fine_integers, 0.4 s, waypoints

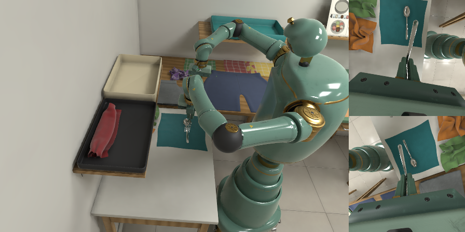R 463 -125 281, -1 18 -98, 100 1 -1, 5. L 462 110 281, -1 -23 -97, -100 0 1, 6. Base. Camera 401 932 1028, 12 -73 -68, -98 -21 5
46309,-12512,28103,-21202,-21296,-1787,482,46170,11033,28129,20948,-20988,2337,610,0,0,0

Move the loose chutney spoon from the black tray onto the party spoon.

46334,-12530,18141,-21201,-21301,-1776,522,46162,11015,18229,20943,-20984,2335,592,-4,-11,-1
